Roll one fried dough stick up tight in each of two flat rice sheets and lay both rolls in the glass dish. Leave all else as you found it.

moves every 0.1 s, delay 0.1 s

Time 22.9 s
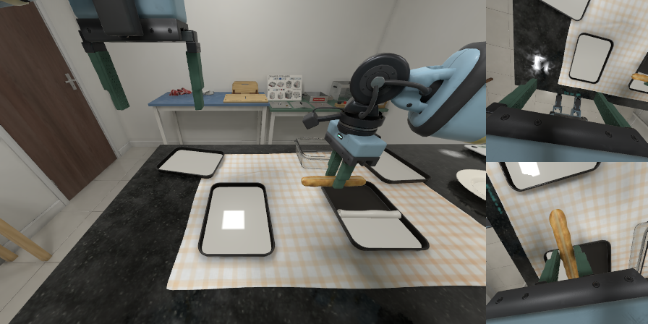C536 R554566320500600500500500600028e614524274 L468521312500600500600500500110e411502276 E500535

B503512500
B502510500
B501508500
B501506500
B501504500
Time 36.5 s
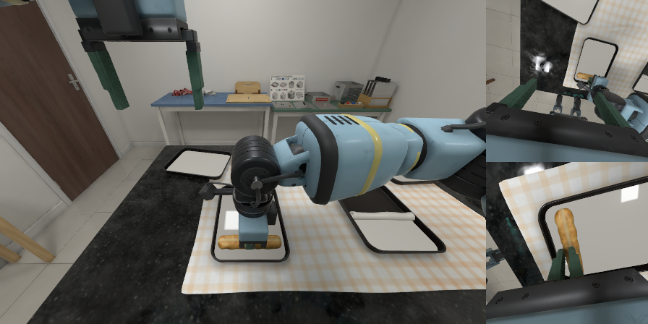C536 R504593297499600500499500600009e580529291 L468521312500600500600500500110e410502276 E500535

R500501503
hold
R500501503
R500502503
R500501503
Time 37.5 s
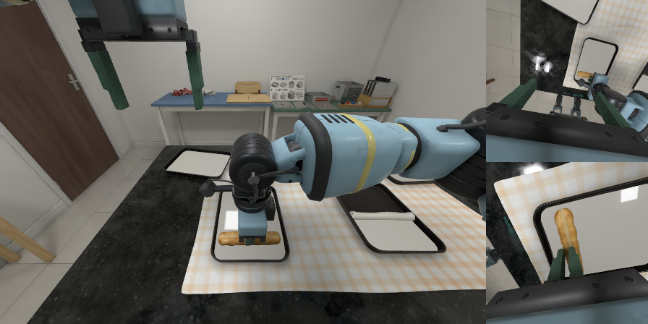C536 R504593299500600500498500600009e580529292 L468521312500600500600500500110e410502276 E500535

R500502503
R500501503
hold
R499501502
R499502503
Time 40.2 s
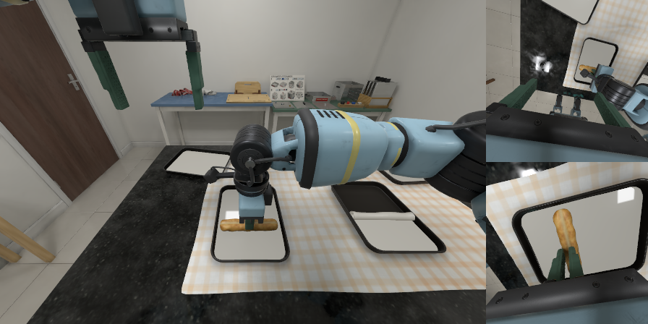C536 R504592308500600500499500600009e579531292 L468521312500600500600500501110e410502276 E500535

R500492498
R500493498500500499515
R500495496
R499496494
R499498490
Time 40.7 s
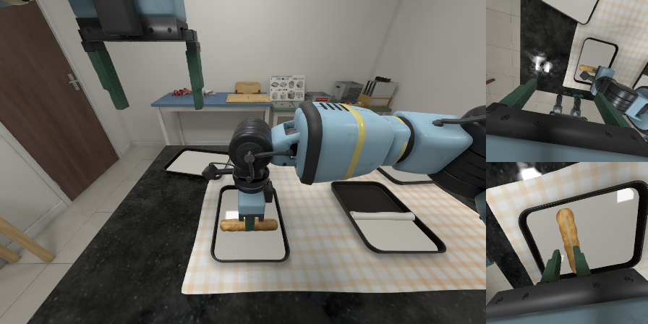C536 R504589307500600501499499600024e579529291 L468521312500600500600500501110e410502276 E500535

R499499486
R500499486
R501500487
R502503489
R502505491
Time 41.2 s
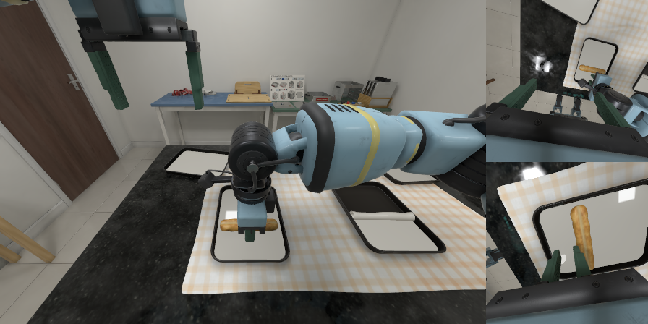C536 R504589300500600501499499600024e580528291 L468521312500600500600500500110e410502276 E500535

R501505493
R501505494
R501507495
R500507496
R500504498
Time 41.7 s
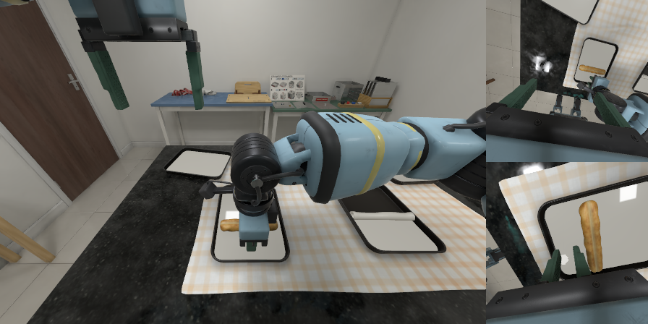C536 R505592297500600501499499600024e581529291 L468521312500600500600500500110e410502276 E500535

hold
hold
R500501500
R499502499
R499503499e499498500
R499503499
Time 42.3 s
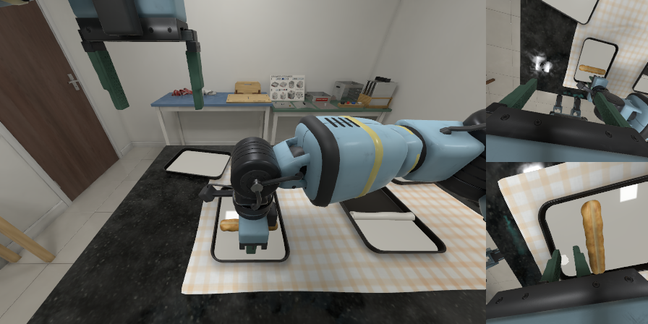C536 R504593296500600501499499600024e580530291 L468521312500600500600500500110e410502276 E500535

R499503499
R499504499
R499503500
R499503500
R499503500
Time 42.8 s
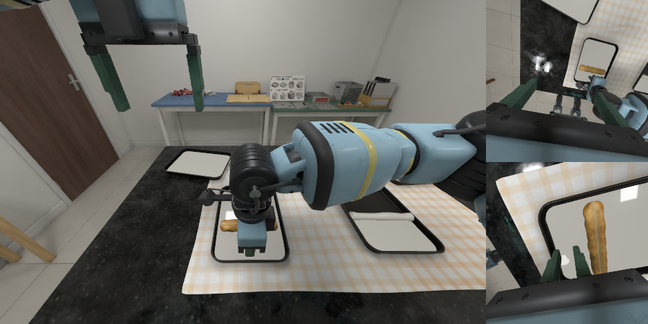C536 R504596296500600501499499600024e580531292 L468522312500600500600500501110e410503276 E500535

R499504500
R499504500
R500503499
R500502499
R500503499
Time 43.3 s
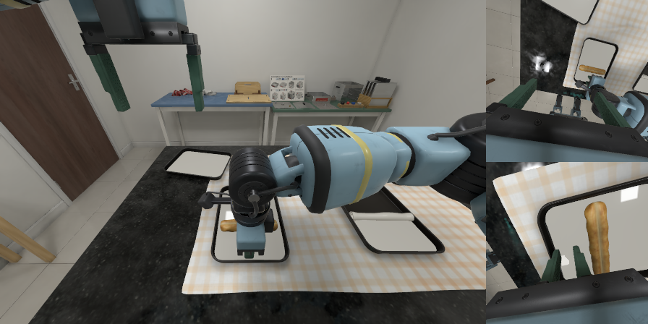C536 R503597296500600501499499600024e579532292 L468522312500600500600500501110e410503276 E500535

R500503500499500500500
R500503500
R500503499
R500503499
R500503500
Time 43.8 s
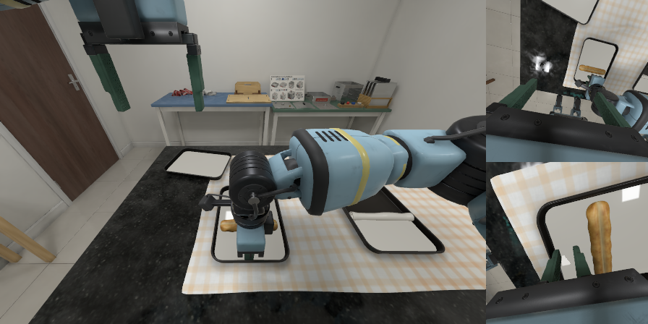C536 R503599296500600500499500600024e579533292 L468522312500600500600500500110e410503276 E500535

R500504500
R500500500
hold
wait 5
R500501500
R500502500
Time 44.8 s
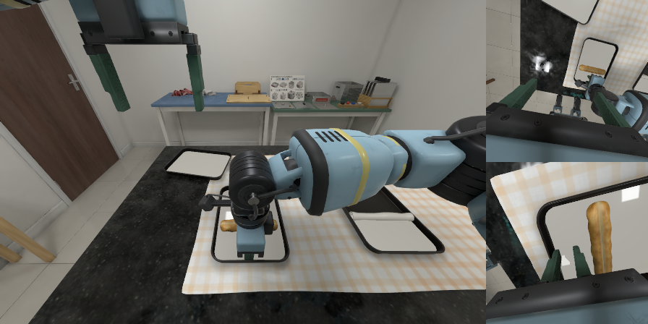C536 R503599296500600500499500600024e579533292 L468522312500600500600500501110e410503276 E500535

hold
R500502500
hold
R500503500500499500497
hold
R501502500500500500497
hold
R500503500500500500497
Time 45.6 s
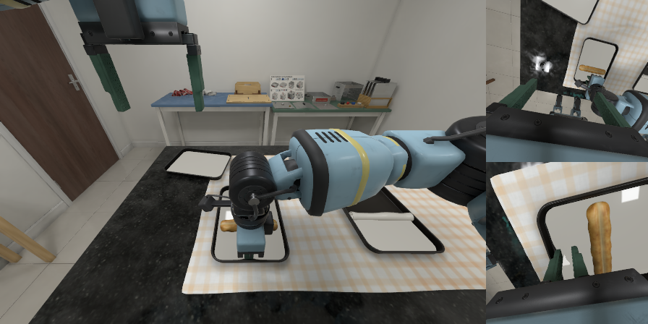C536 R503599296500600500499500600019e579533292 L468522312500600500600500500110e410503276 E500535

hold
R500502500499500500497
hold
R501503500500500500497
hold
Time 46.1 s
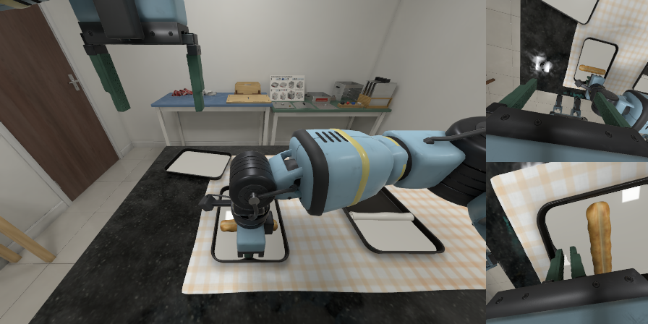C536 R503599296500600500499500600013e579533292 L468522312500600500600500501110e410503276 E500535

R501502499500500500497
hold
R500502500500500500497
hold
R500503500500500500506
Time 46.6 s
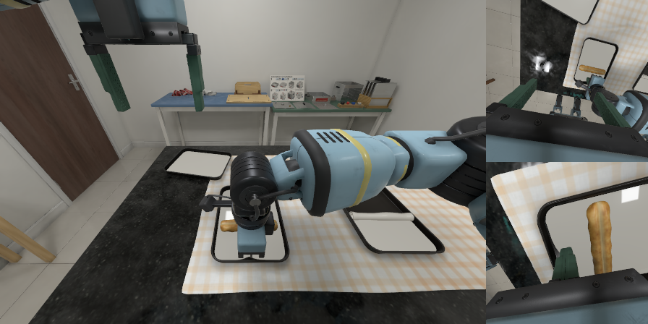C536 R503599296500600500499500600000e580533292 L468522312500600500600500500110e410503276 E500535

hold
hold
R501502500
R501502500499500500497
hold
hold
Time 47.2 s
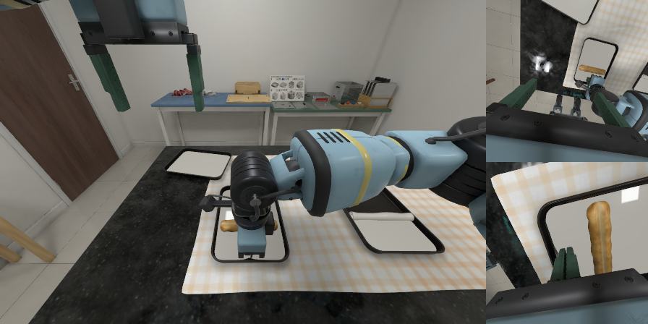C536 R503599296499600500498500600000e580533292 L468522312500600500600500500110e410503276 E500535

hold
R500503500
hold
R500502500
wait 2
R501501501
R501500501500501499500
R501498501
R500496501501500500500
R500495502
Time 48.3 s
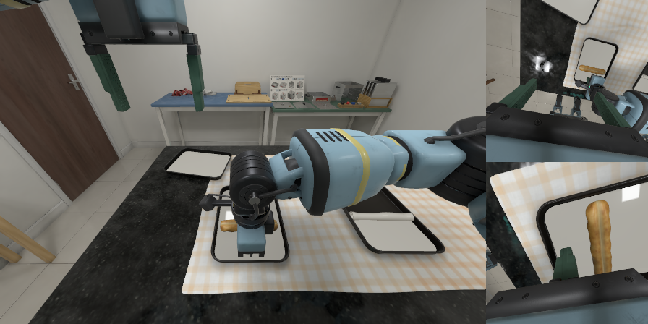C536 R504599296500600500499500600000e579533292 L468522312500600500600500501110e410503276 E500535

R500494502
R500494502
R500494502
R500495502
R500496502
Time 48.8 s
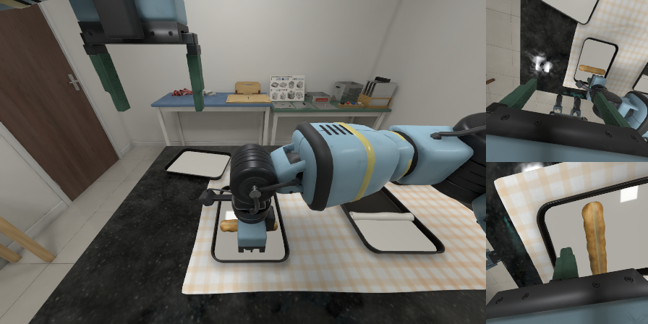C536 R504596297500600501499499600000e580531292 L468522312500600500600500501110e410503276 E500535

R500496502
R500496502
hold
hold
hold
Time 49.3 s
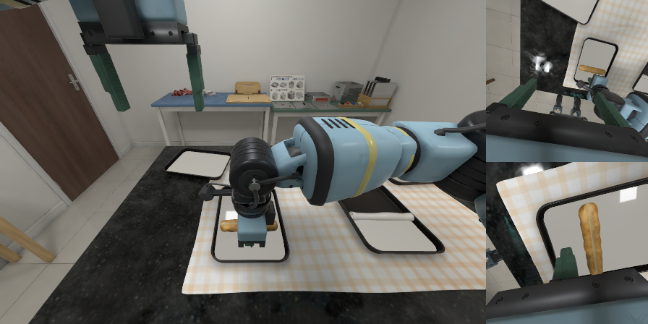C536 R504594298500600501499499600000e580530292 L468522312500600500600500500110e410503276 E500535

R500501500500500500540
R499502501500500500540
R499503501500500500535
R499503500
R500504499
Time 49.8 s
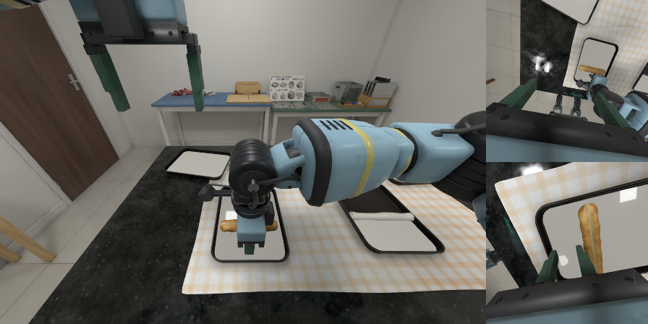C536 R503595298500600501499499600041e580531292 L468522312500600500600500500110e410503276 E500535

R500504499
R500503500
R500502501
hold
R500501500
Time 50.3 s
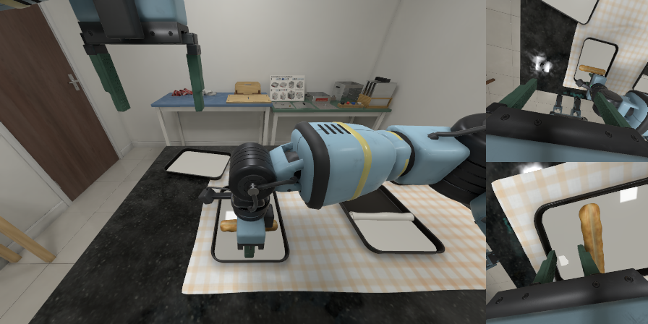C536 R503596298500600501499499600041e579532292 L468522312500600500600500500110e410503276 E500535

hold
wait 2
R500501500499500500500
R500502500
R501503500
R501504500
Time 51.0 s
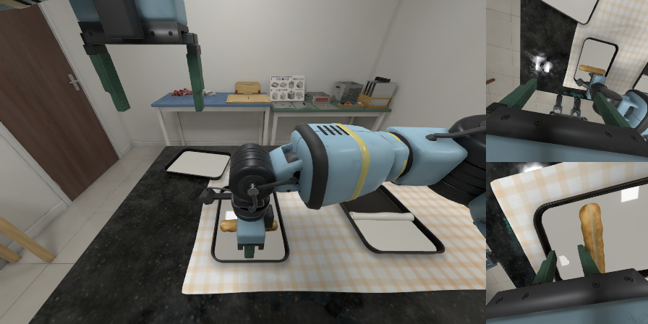C536 R503597298500600500499500600041e579532292 L468522312500600500600500500110e410503276 E500535

R500503500
R500502500
R500502500
R500503500
R500503500
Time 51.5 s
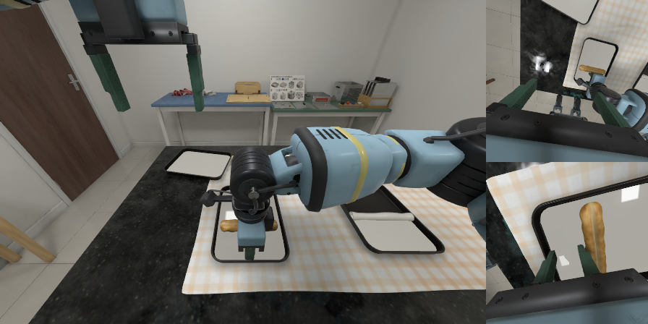C536 R504598298500600500499500600041e580533292 L468522312500600500600500500110e410503276 E500535

R500504500
R500504500
R500500500
hold
hold
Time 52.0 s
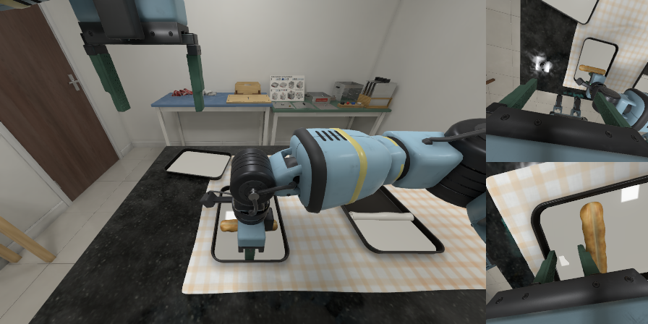C536 R504599298500600500499500600041e580534292 L468522312500600500600500500110e410503276 E500535

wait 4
R500502499
R500503499
hold
R500504500
hold
R500504500499500500497
R500504500499500500508
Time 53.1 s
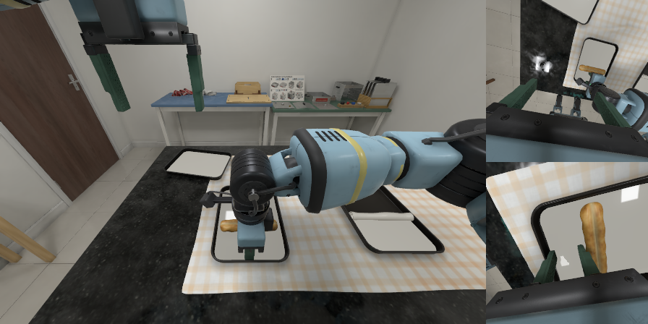C536 R504599298500600500499500600041e579534293 L468522312500600500600500500110e410503276 E500535

R500504500500500500497
hold
hold
hold
R501504500499500499497
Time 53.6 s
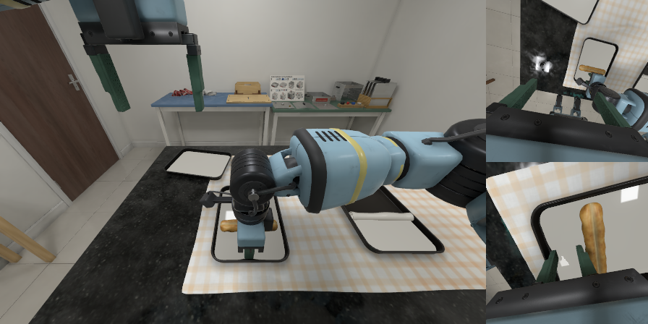C536 R503599298500600500499500600036e580534293 L468522312500600500600500500110e410503276 E500535

R501504501499500499508
R500504501499500500497
R500504501
R501504501500500500500
hold
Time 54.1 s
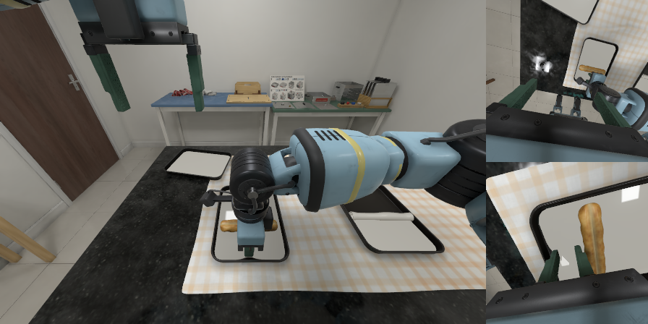C536 R503599298500600500499500600030e579534293 L468522312500600500600500501110e410503276 E500535

R501504500500500500497
R501504501
R500504501499500499497
R500504501
R500504501500500500497
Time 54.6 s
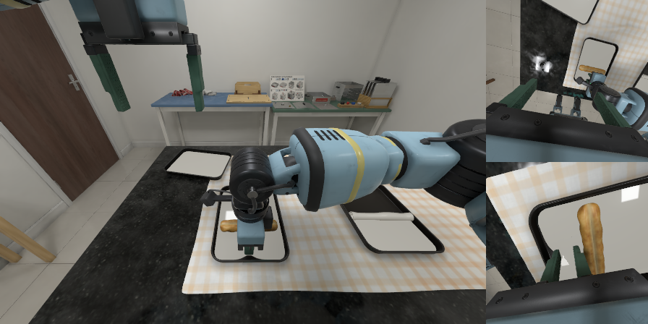C536 R503599299500600500499500600025e579534293 L468522312500600500600500501110e410503276 E500535

R501504501
R501504500500500500497
hold
R500504501
hold
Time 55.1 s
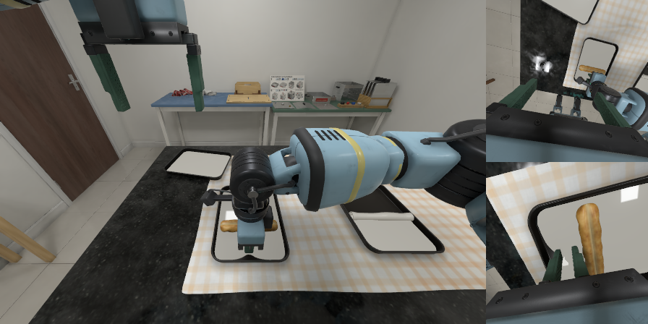C536 R503599299500600500499500600020e579534293 L468522312500600500600500500110e410503276 E500535

hold
hold
R501504500499500500497
R501504501499500500496
R501504501500500500508
hold
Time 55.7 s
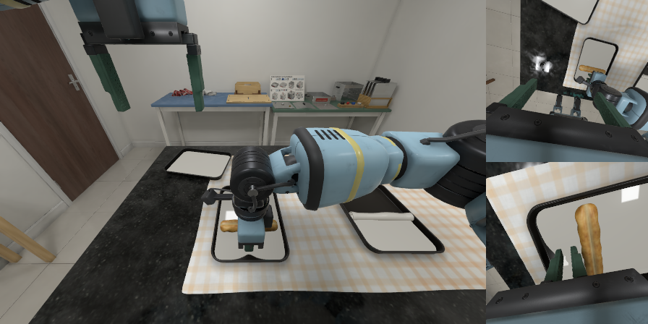C536 R504599300500600500499500600017e580534293 L468522312500600500600500500110e410503276 E500535

R500504500500500499497
hold
hold
R501504500499500500497
hold
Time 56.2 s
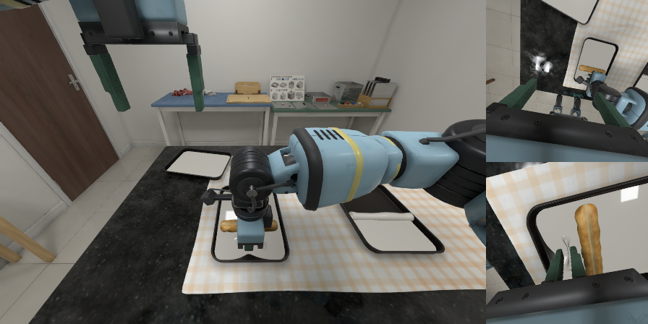C536 R503599300500600500499500600012e579534293 L468522312500600500600500500110e410503276 E500535

hold
R500504500500500500497
hold
hold
hold
R501504500500500500497
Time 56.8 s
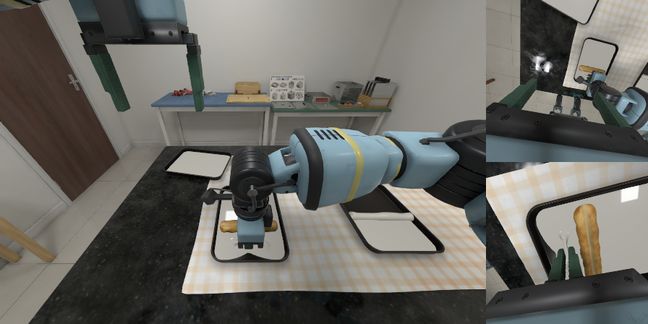C536 R503599300500600500499500600007e579534293 L468522312500600500600500500110e410503276 E500535

hold
hold
R500504500
hold
R501504501
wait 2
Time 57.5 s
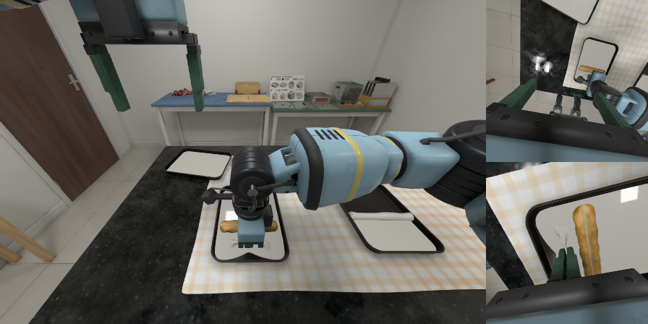C536 R503599300500600500499500600003e580534293 L468522312500600500600500500110e410503276 E500535

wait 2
R501503500
R501502501
R501501501
R501499500
R501497500500500499500
R501495501
R500494501
